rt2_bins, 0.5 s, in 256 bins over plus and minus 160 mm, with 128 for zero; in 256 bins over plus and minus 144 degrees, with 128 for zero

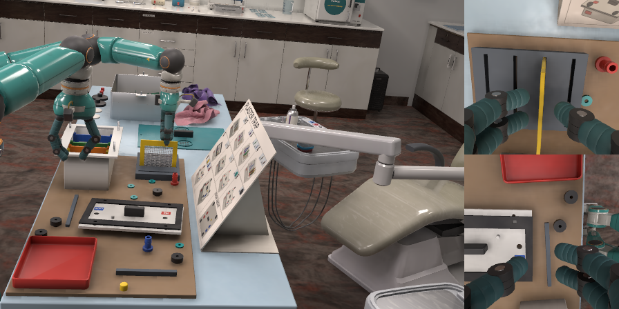R 398 -188 208, -2 1 -100, -100 0 2, 24, tips 0 -21 145, 12 20 147, -12 20 146. L 619 173 123, -1 0 -100, 0 -100 0, 22, tips 0 20 145, 12 -19 146, -12 -19 147. Base. Camera 571 -1431 720, 14 92 -37, 99 -11 10

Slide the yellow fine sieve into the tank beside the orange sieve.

0 128 128 128 128 128 128 207 128 128 128 128 128 128 128 128 128 128 128 122 128 128 128 243 128 121 128 128 134 128 128 135 128 128 128 128
